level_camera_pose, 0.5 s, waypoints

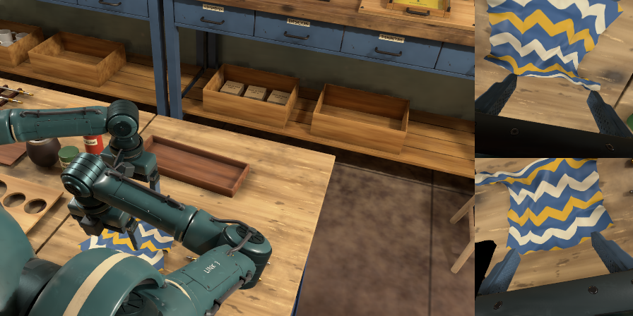R -229 743 642, 7 98 19, 95 0 -32, 101. L -209 743 766, -1 100 0, -95 -1 32, 100. Base. Camera 816, 2 63 77, 100 -4 0
R443686411507598519595500468101 L448686441499600500405499532100 B500500500

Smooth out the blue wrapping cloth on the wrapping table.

R447685409505598519598499480097 L445685442499600500403499524103
